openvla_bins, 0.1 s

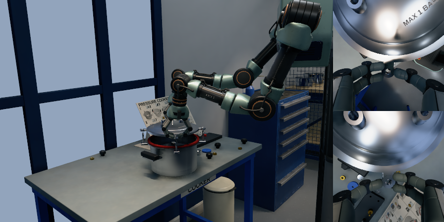R 43 55 1514, -9 99 6, -99 -9 8, 17, tips 0 -19 130, 12 16 132, -12 15 132. L 39 111 1242, -8 94 34, 99 5 9, 17, tips 0 18 130, 12 -15 132, -12 -16 132. Base. Camera 556, -4 -98 -20

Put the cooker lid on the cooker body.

128 128 128 128 128 128 4 128 128 128 128 128 128 128 128 128 128 128 128 128 128 128 4 128 128 128 128 128 128 128 128 128 128 128 128
